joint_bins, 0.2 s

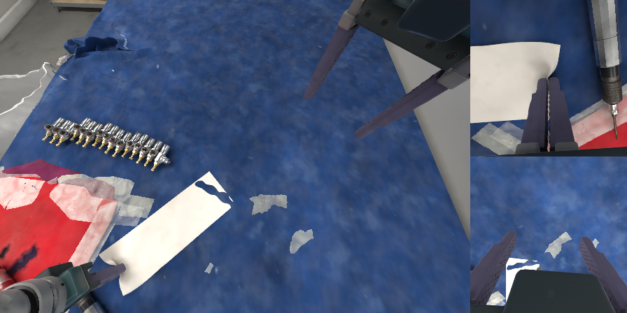R joints 70 -8 -90 58 71 -82 67, 345 53 1051, 0 0 -100, 0 -100 0, 80. L joints -57 14 -35 87 -37 -38 150, -122 129 838, 0 0 -100, -100 3 0, 2. Torso joints 780. Camera 137 42 1239, 24 27 -93, 75 -66 0

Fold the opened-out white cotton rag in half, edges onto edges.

128 128 128 128 128 128 128 255 124 138 123 157 141 108 118 2 128
